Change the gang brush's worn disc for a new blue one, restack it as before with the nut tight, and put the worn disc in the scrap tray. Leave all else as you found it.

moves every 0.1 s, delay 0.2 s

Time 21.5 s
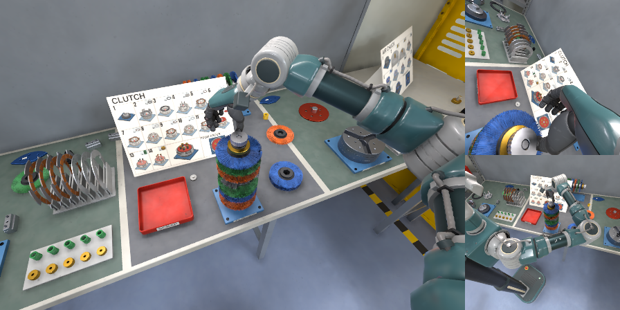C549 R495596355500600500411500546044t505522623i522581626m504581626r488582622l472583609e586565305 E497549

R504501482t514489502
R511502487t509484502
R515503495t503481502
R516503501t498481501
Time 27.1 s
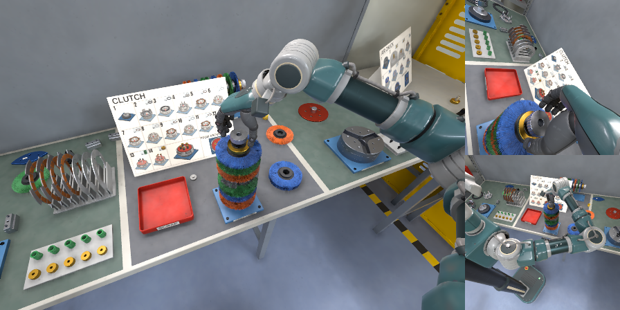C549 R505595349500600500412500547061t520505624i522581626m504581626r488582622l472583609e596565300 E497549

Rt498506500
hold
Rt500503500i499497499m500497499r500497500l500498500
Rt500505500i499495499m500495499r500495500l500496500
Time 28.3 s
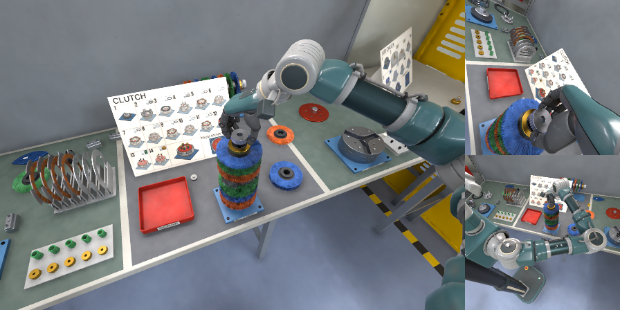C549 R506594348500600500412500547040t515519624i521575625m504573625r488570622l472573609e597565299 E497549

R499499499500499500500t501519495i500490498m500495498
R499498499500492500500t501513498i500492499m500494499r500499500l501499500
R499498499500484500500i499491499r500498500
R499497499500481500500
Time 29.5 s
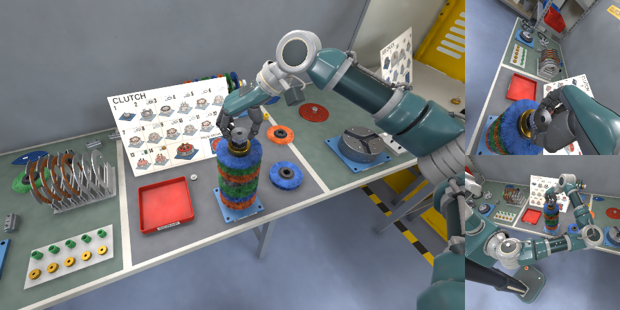C549 R506593348499600500400499503037t515521624i521574626m504573626r488568622l473569609e592565303 E497549

R499492499t501512497i499492498
R501485499500501500500t501513497i499491498
R509478503500503499500t500516496i499490498
R520475508500506499500t501518496i500490498
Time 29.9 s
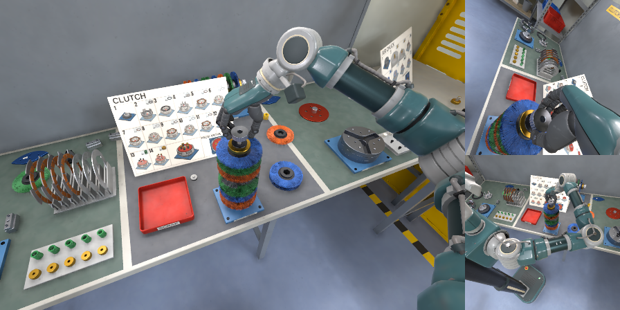C549 R506590348499600500400499504037t516521624i521574625m504573625r488568622l473569609e592564303 E497549

R537482515500511500500t501519496i500489498m500494498
R552493522500516500500
R561500525500518500500e524496479
R562502526500518500500e521496480
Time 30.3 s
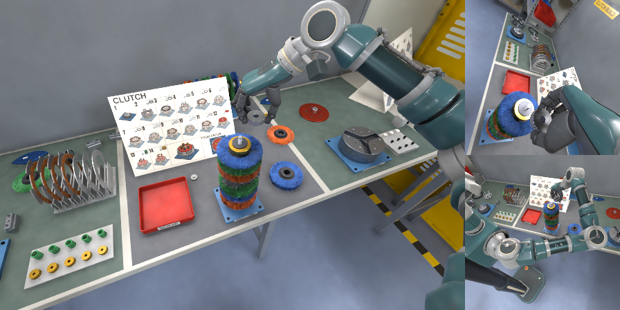C549 R522583355500600500402500520037t515521624i521574625m504573625r488568622l473569609e599561298 E497549

R562502526500518500500e517499482
R561503526500518499500e513500485
R560508526500519499500e510501488
R560514526501519499500e508502490
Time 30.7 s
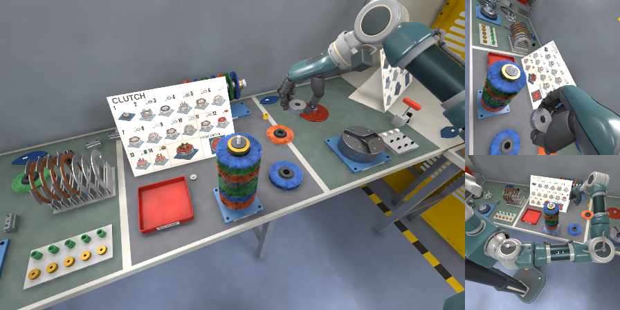C549 R549584367499600499411500545037t515521624i521574625m504573625r488568622l473569609e606560290 E497549

R558523524501519499500e506504493
R554530523501519499500e504507494
R547541520500518499500
R540549517501517499500
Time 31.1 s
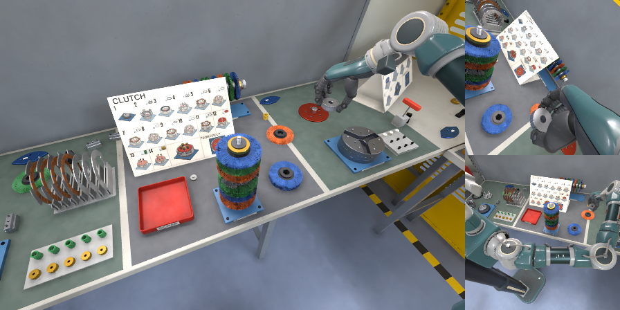C549 R574594379499600500428500569037t515521624i521574625m504573625r488568622l473569609e609562286 E497549

R530557513501515500500
R523562509501513500500
R514566505500511499500e493523502
R507568502500510499500e492522502
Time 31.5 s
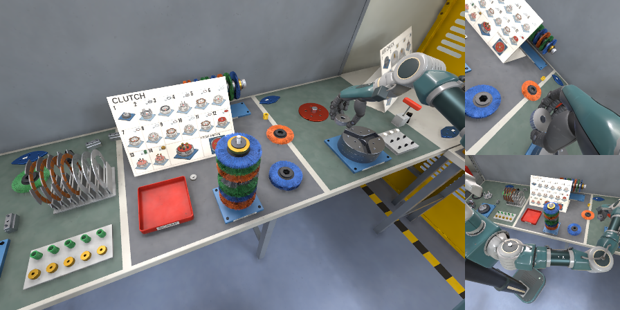C549 R590618386499600500445500584037t515521624i521574625m504573625r488567622l473569609e609570285 E497549

R501569500501509500500e489527505
R497568499501507500500e485529506
R496562499501506499500e483527507
R496554498501505499500
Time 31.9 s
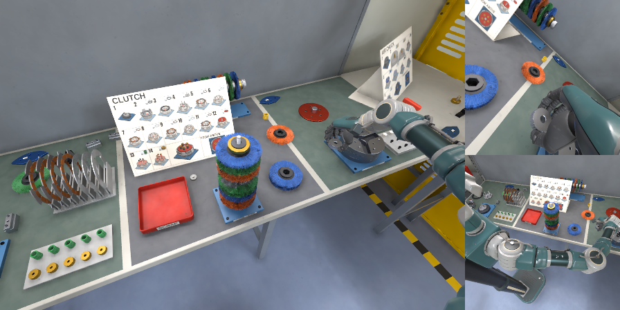C549 R593644387499600499456500590037t515521624i521574625m504573625r488567622l473569609e606578286 E497549

R496539498501504500500
R497525498
R498511498500501500500
R498503498
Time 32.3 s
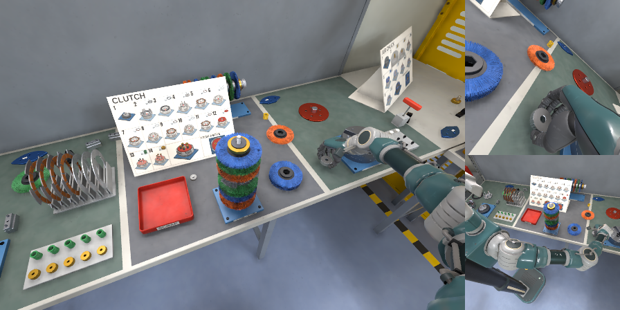C549 R593666387500600500463500593037t515521624i521574625m504573625r488567622l473569609e599589288 E497549

hold
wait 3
R498497499
hold
R498497498
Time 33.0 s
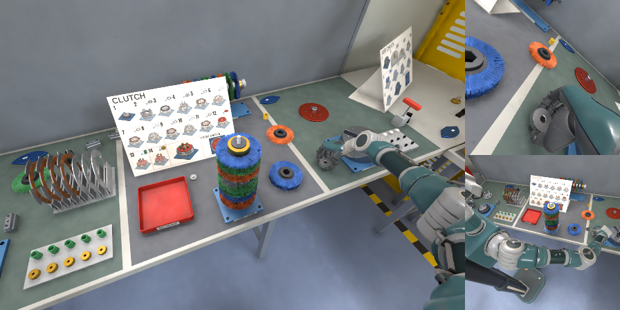C549 R592667387500600500463500593037t515521624i521574625m504573625r488567622l473569609e598590289 E497549

hold
hold
hold
R499499499
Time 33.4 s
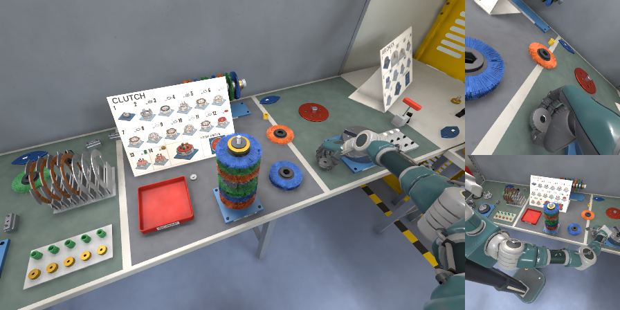C549 R592667387500600500463500593037t515521624i521574625m504573625r488567622l473569609e598589288 E497549

R498501499
R498501498
R498501498
R499500498
R499500498
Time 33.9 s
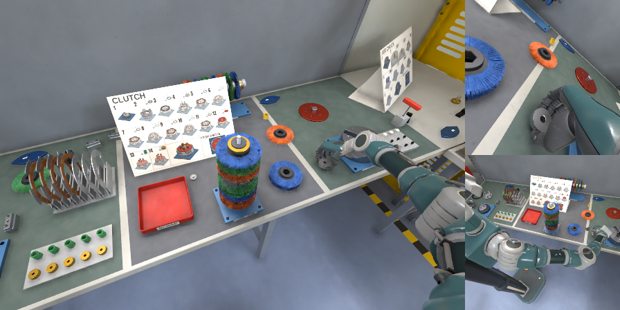C549 R592668387500600500463500593037t515521624i521574625m504573625r488567622l473569609e598590289 E497549

R499500498
R498501499
Ri499488498m501493498
R499498498
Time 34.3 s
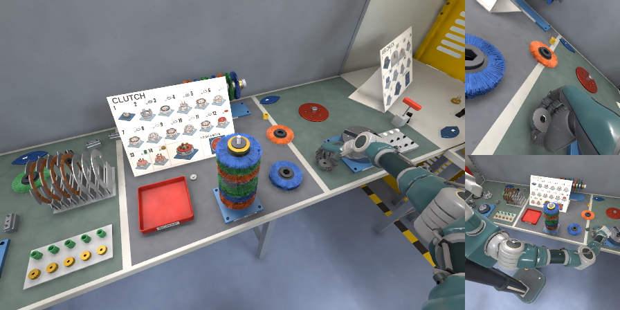C549 R592669387500600500463500593037t515521624i521574625m504573625r488567622l473569609e597590289 E497549

hold
hold
hold
hold
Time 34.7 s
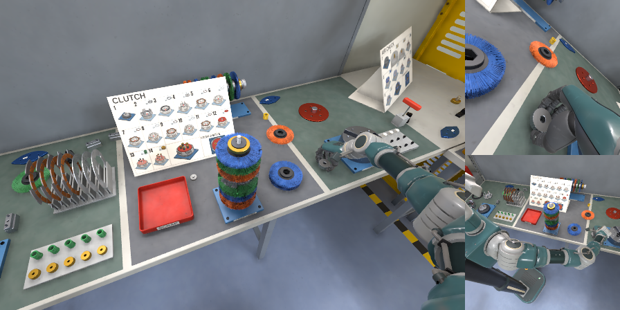C549 R592669387500600500463500593037t515521624i521574626m504573625r488567622l473569609e597591289 E497549

hold
Rt500514497i499491498m500495498
R498498499t500505499i500497499m500498499
Rt500499500i500501500m500501500r500501500l500501500
R498497499t500499500i500501500m500501500r500502500l500502500
Rt500499500i500502500m500502500r500503500l500503500
Rt500498500i500503500m500503500r500503500l500503500
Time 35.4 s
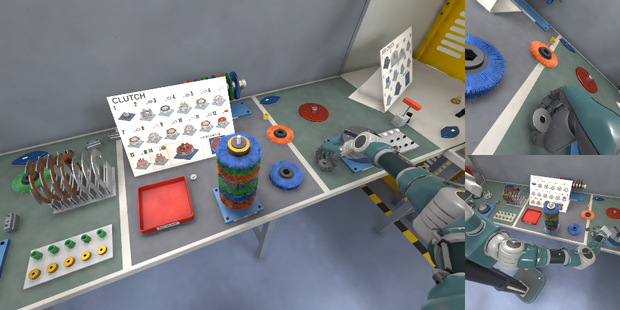C549 R592669387500600500463500593041t515519624i521575626m504574625r488568622l473570609e597590289 E497549

R499498498t500495500i500505500m500506500r500507500l500507500
Rt500490500i500509500m500510500r500513500l500515500
Rt500487500i500511500m500512500r500514500l501514500
Rt500491500r500513500
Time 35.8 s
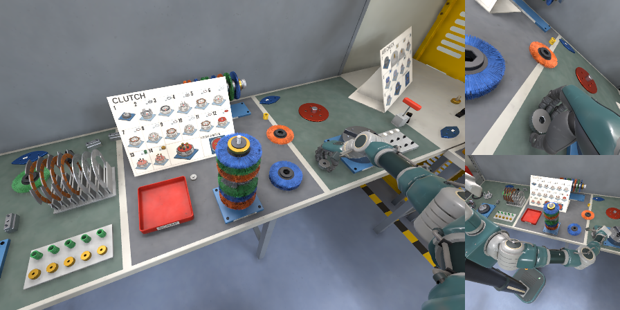C549 R592668387500600500463500593053t515513624i521581626m504581625r488577622l472580610e597590289 E497549

Rl500503499
Rl499503499
R499496498t500496500i500504500m500504500r500504500l499506498
R499490498t500491500i500510500m500509500r500509500l499510496
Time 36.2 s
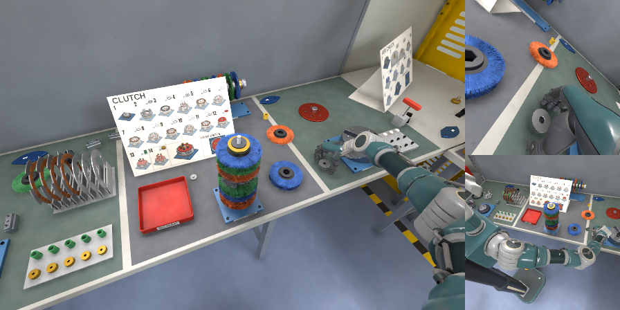C549 R592668387500600500463500593069t515504624i521589626m504589625r488590622l473588610e597590289 E497549

R499480498t500486499i500514499m500514500r500514500l500512495
R499469498t500488498i500512498m500513500r500510500
R499456499i500506499r500507499l500507496
R499444499501500499500l499505497
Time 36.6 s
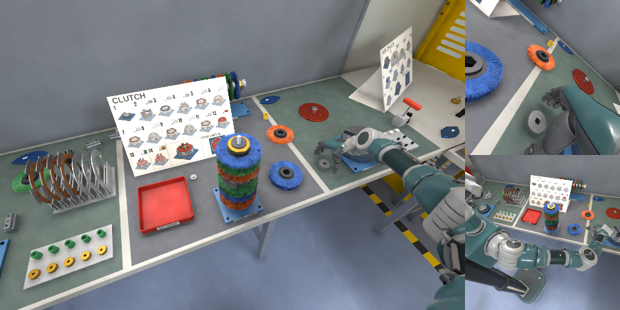C549 R592661387500600500463500593096t515491624i521603625m504604625r488603622l473599605e601586287 E497549

R498435499
R497431498r500501500e514469494
R494431496
R489432494500501500500
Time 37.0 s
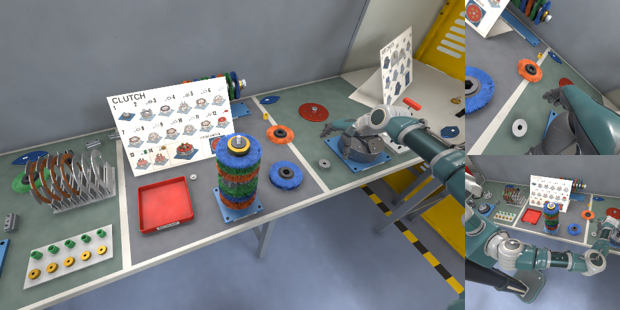C549 R592634387500600501463499593096t515488623i521606624m504606625r487606621l473601604e609574284 E497549

R481434492
R473437488
R465443484500500499500
R456450480501500499500
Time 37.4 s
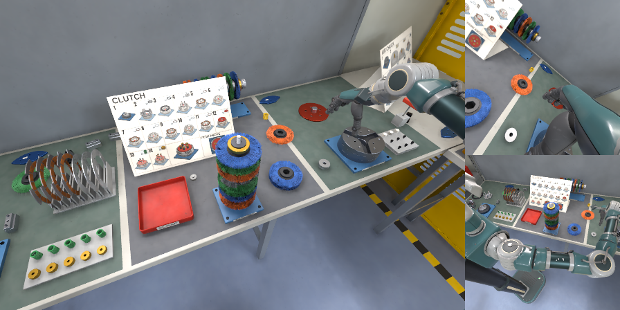C549 R584606383500600501464499593096t515488623i521606624m504607625r487607621l473601604e612565281 E497549

R449459477e500486502
R444470475501500500500
R440479473
R437487472501500500500
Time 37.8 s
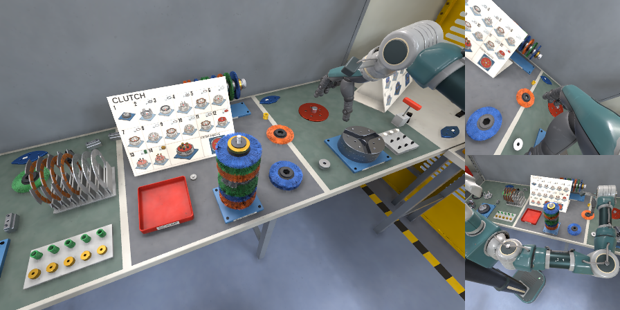C549 R564588374501600503464498593096t515488623i521606624m504607625r487607621l473601604e613559282 E497549

R436492472
R436496472501500499500
R436498471e479496525
R436499471e476496527
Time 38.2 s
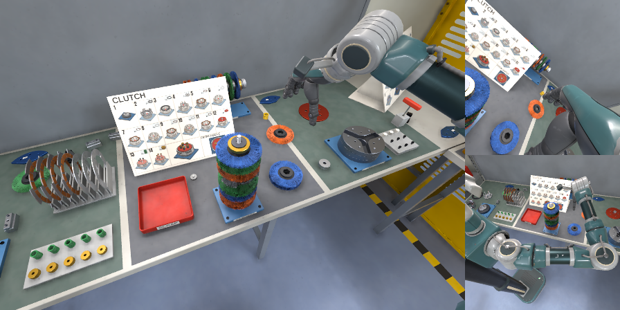C549 R537584362502600504464497593096t515488623i521606624m504607625r487607621l473601604e608558289 E497549

R439500473501500500500e472496528
R446502475
R459505480
R476512488
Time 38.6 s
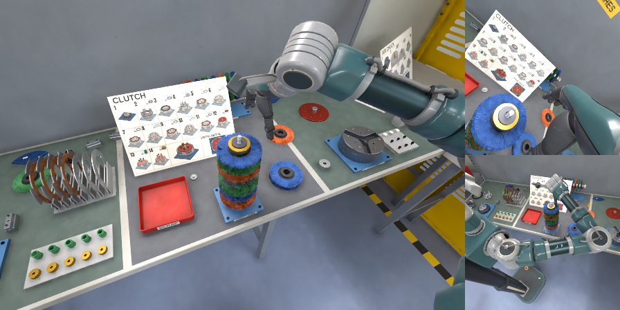C549 R511585351503600505464496593096t515488623i521606624m504607625r487607621l472601604e596557301 E497549

R490514494
R497508497
hold
R498499499
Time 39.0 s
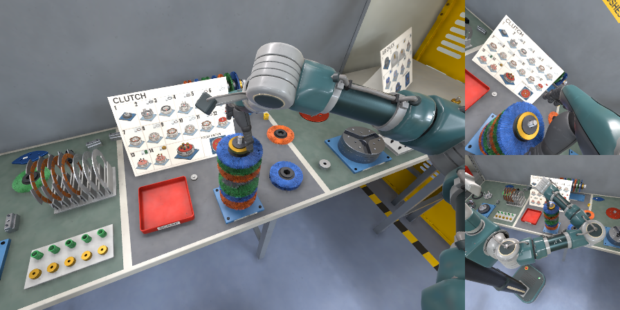C549 R505590348503600505464497593096t515488623i521606624m504607625r487607621l472602604e592559304 E497549

hold
hold
hold
R500500500
hold
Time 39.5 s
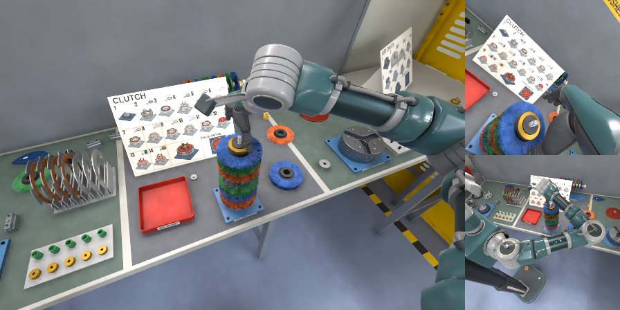C549 R505590348503600505464497593096t515488623i521606624m504607625r487607621l472602604e592559304 E497549

hold
R499500498
hold
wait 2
Rt500498500i500503499m500501500
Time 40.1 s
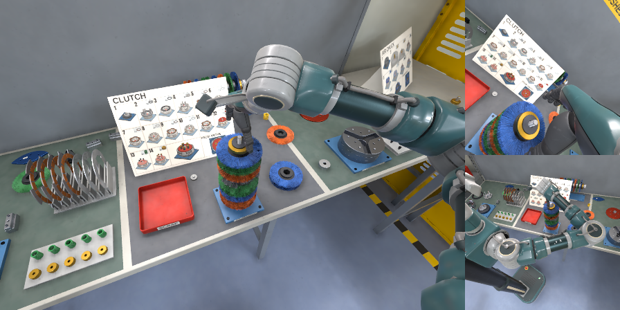C549 R505590348503600505464497593096t515488623i521606624m504607625r487607621l472602603e592559304 E497549

Rt500491496i500511494m500507496r500504498l499503498
Rt500484491i500519488m500515491r500510495l499506496
Rt501482488i500519487m500516489r500518488l498515489
Rt499486489i500513488m500515488r500518486l498518486
Rt500493493m500510491l498517484
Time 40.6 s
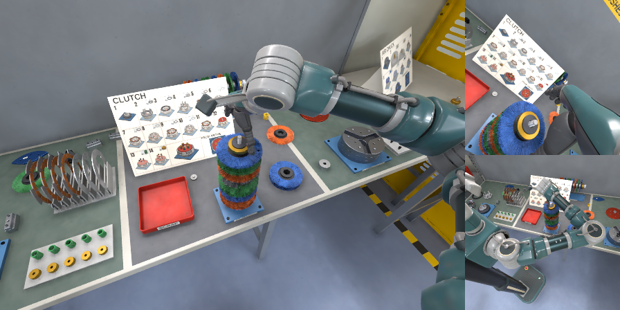C549 R505590348503600505464497593096t515472615i521623614m504620617r487618616l472608600e592559304 E497549

Rt500496495i500503496r500507494l499509490
Rr500503498
R499500499t500502502i500498502m500499502r500499501l501498502
R498508499t500504505i500495505m500495505r500495505
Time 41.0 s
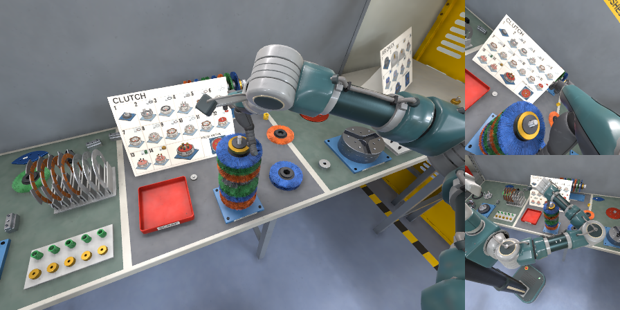C549 R505590348503600505464497593096t515464606i521630607m504630608r487631605l470624585e592559304 E497549

R497519499r500495505
R497530498t500503503i500498501m500498501r500496503l501498502
R498538498t500503501i500498501m500499500
R499535498501499501500t500500499m500498501l500501499e505515494
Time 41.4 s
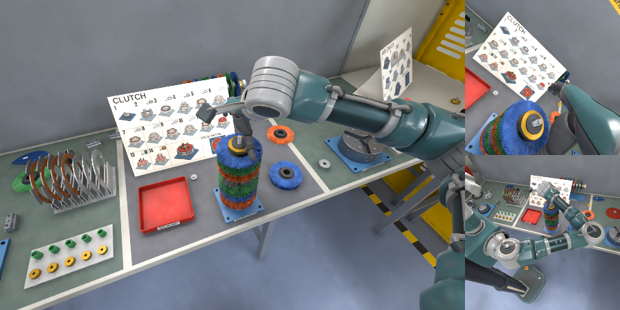C549 R505595348503600505464497593096t515468611i521625611m504626613r487626609l471621588e592561304 E497549

R499526498t500500499m500499500l500500501
R499513498500500500500t500505503i500497502m500498501
Rt500510506i500495503m500497501
R499500499t500510506i500495502r500498502l501498502
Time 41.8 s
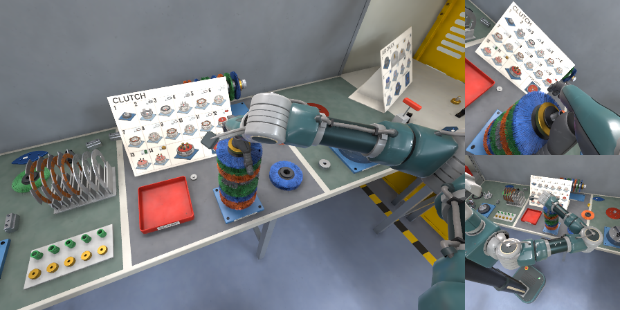C549 R505609348502600505463496593096t515470611i521623613m504624613r487624610l471620589e593568302 E497549

Rt500504503i500498501m500499501r500495504l501497503
Rt500500501i500501499r500495504l500497503
Ri500501500r500496503
Rt500502501i500500501m500499501r500497502l500498502
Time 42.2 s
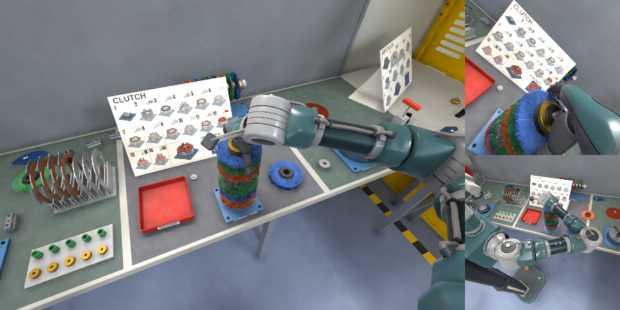C549 R505609348502600505463496593096t515474615i521619614m504622614r488620613l472616593e593568302 E497549

Ri500499501m500498501
Rt500504502i500498502m500498502r500498502l500498502
Ri500498502m500498502r500498501l500498502
Rt500504502i500498502m500498502r500498501
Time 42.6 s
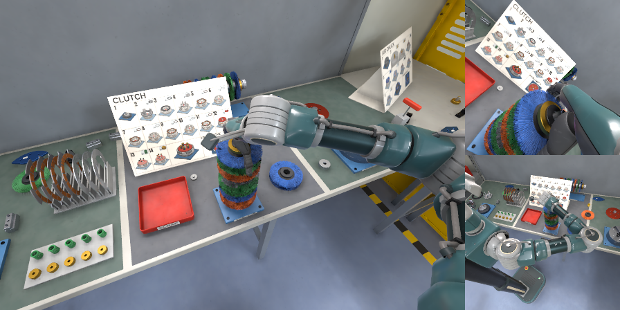C549 R505609348502600505463496593096t516475616i521619615m504620615r488617616l472614595e593568302 E497549

Rt500505502i500496502m500497502r500497501l500498502
R499498499t500507503i500495502m500497502r500497502l500498502
R499497499t500508503i500495503m500497502l500498502
R499497500t500508503i500494502m500497501l500498501
Rt500509503i499493503m500497501r500498501l500498501
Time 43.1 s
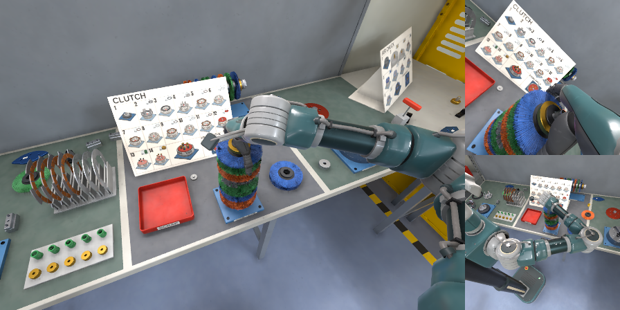C549 R505609348502600505463496593096t516478617i521617617m504617619r488613618l472611598e593568302 E497549

R499498499t499510504i499492503m500496501
Rt499511504
Rt499512504
Ri500491504
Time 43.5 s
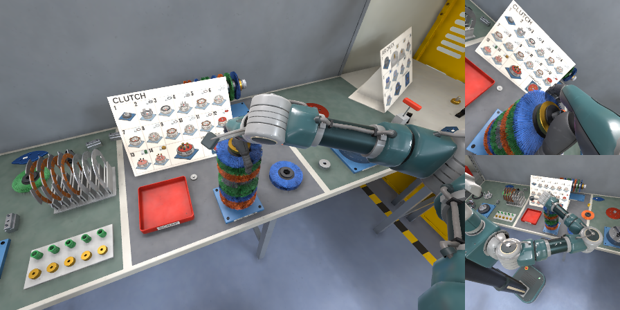C549 R505608348502600505463496593096t515480618i521616618m504615619r488612619l472609599e593568302 E497549

R499497499t500512504m500496502
R499492499r500498501
R499484500
R499472499
R499462500
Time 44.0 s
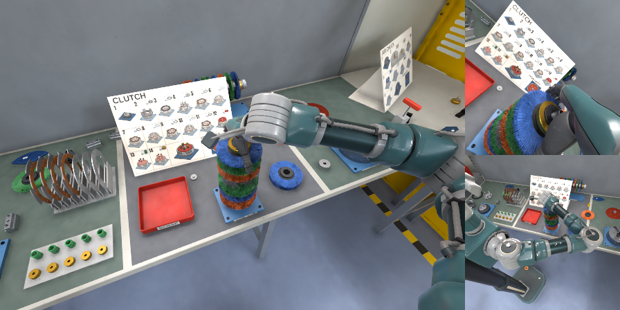C549 R505607348502600505463496593096t516481619i522616618m504615620r488611619l472609599e593567302 E497549

R503455501
R511455504t498511503r500497501
R531468512e519483485
R550485520
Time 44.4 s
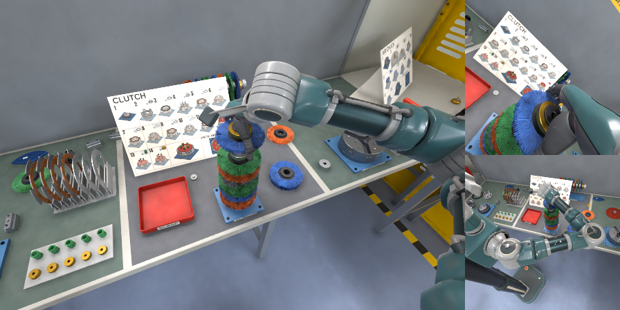C549 R506590348502600505463496593096t516481619i522616618m504615620r488611619l472609599e594559302 E497549

R561495525
R563499527499500500500
R562499527
R561500527500500499500
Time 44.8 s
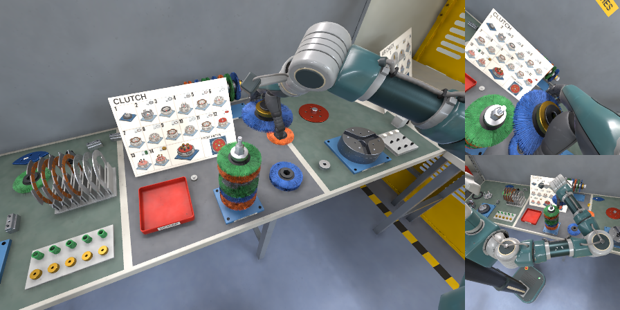C549 R525585357502600505463496593096t516481619i521616618m504615620r488611619l472608599e604558293 E497549

R561504526
R561509526
R560517525
R557525524e505506492
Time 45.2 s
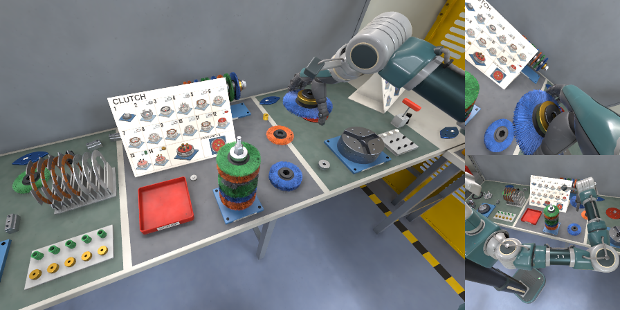C549 R556587371502600504463497593096t516481619i521616618m504615620r488611619l472608599e612560282 E497549

R551535521t498509503i499490504m500495501r501497501e502508497
R544544518e500512498
R534553514500500500500
R526560510
